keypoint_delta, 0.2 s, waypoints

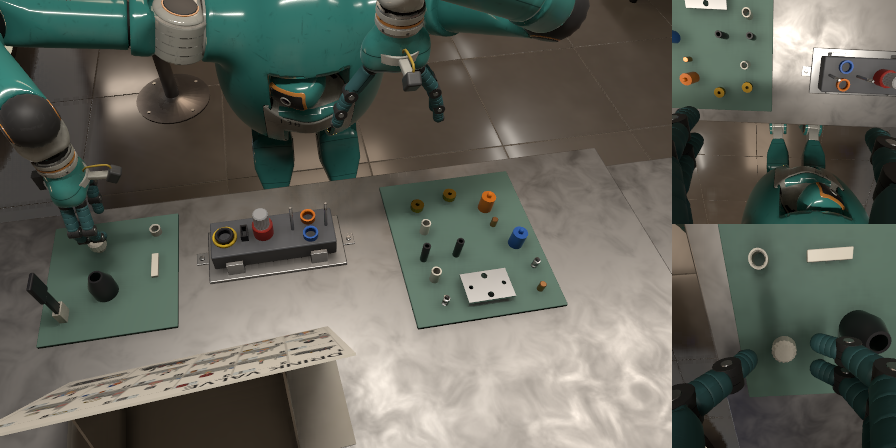R -409 734 515, 0 100 0, 15 0 -99, 41, tips 0 -30 145, 12 29 146, -12 29 146. L 79 531 567, 0 100 0, -99 0 -16, 126, tips 0 75 145, 12 -74 147, -12 -74 147. Base. Camera 821, 1 82 57, 100 -1 0

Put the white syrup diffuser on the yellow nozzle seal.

R480514501498500505500500496t500500500i500500500m500499500 B500500500
